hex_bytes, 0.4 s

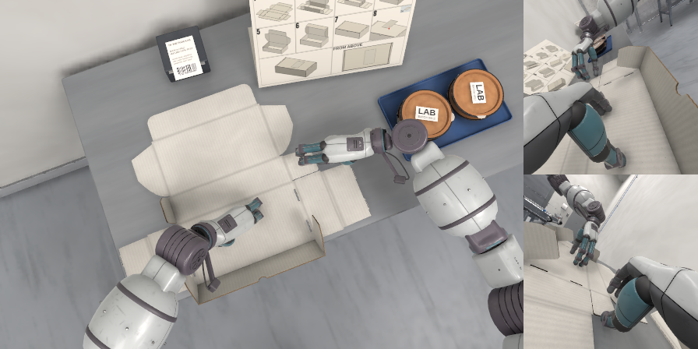R 139 1043 231, -52 85 0, -85 -52 -4, 42, tips 21 27 153, 30 90 154, 6 90 155. L -59 1057 53, 0 100 1, -78 1 -63, 93, tips 20 0 153, 30 -113 155, 6 -114 154. Base. Camera 1079, 0 98 18, 100 0 0

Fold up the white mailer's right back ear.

8409187EB8008008009DE8008008008008008008008008008008008008008008005777FD8287FA7FF7F17FC7FF7F1801800800800
